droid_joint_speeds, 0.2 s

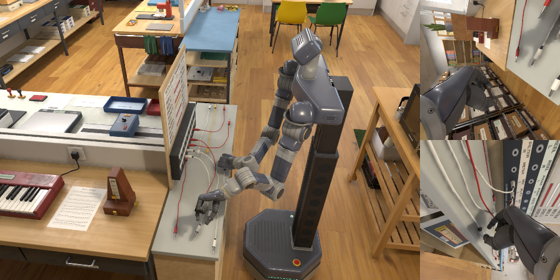R joints -61 34 -10 58 -54 -109 45, 392 64 31, 7 -71 -70, 99 -2 13, 5, tips 15 33 123, 16 63 125, 6 44 73, -10 40 65, -21 39 59. L joints 52 28 0 103 25 -81 -81, 445 563 185, 25 66 -71, -93 36 0, 12, tips 15 -27 124, 15 -67 125, 6 -43 74, -10 -40 66, -22 -39 60. Torso joints 664. Base. Camera 316 1390 1222, 9 -79 -61, -99 -11 -1

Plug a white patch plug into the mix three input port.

[0.00, -0.04, 0.01, -0.15, 0.04, 0.12, 0.16, 1.00, 0.008, 0.043, -0.011, 0.008, -0.045, -0.012, 0.001, 0.000, -0.017, 0.004, 0.000, -0.020, -0.003, 0.000, -0.014, 0.00, 0.00, 0.00, 0.00, 0.00, 0.00, 0.00, 0.87, 0.000, 0.000, 0.000, 0.000, 0.000, 0.000, 0.000, 0.000, 0.000, 0.000, 0.000, 0.000, 0.000, 0.000, 0.000, 0.000, 0.000, 0.000, 0.00]
